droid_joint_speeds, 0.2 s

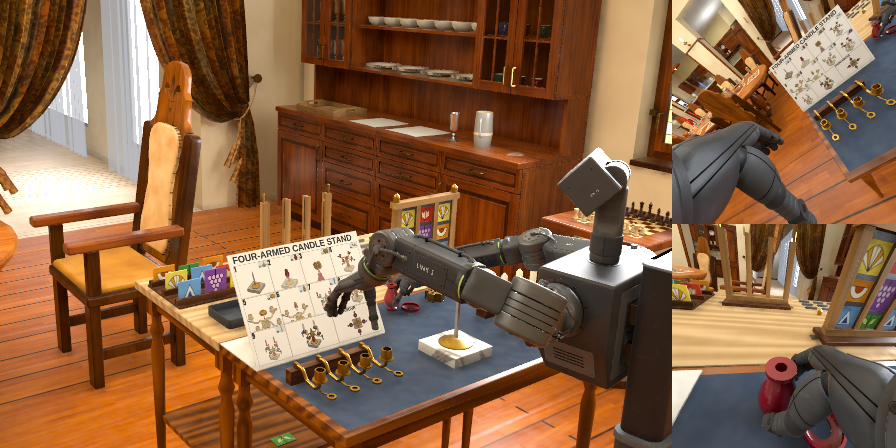R joints 84 20 -110 45 64 -32 98, 773 -178 40, 32 42 -85, 79 -61 0, 40, tips 12 11 104, 20 64 105, 5 63 105, -8 34 54, -18 33 49. L joints 52 127 -38 120 115 -58 6, 342 455 299, 0 0 -100, -100 0 0, 81, tips 13 10 103, 18 -89 104, 3 -90 105, -11 -90 102, -24 -88 86. Torso joints 656. Base. Camera -627 1522 918, 67 -69 -28, -71 -70 3

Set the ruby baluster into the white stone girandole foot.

[0.34, 0.41, 0.03, 0.87, -0.15, -0.25, 0.12, 0.70, 0.000, 0.013, -0.006, 0.000, -0.016, -0.002, 0.000, -0.014, -0.003, 0.000, 0.000, 0.000, 0.000, 0.000, -0.007, 0.00, 0.00, 0.00, 0.00, 0.00, 0.00, 0.00, 0.00, 0.000, 0.000, 0.000, 0.000, 0.000, 0.000, 0.000, 0.000, 0.000, 0.000, 0.000, 0.000, 0.000, 0.000, 0.000, 0.000, 0.000, 0.000, 0.00]
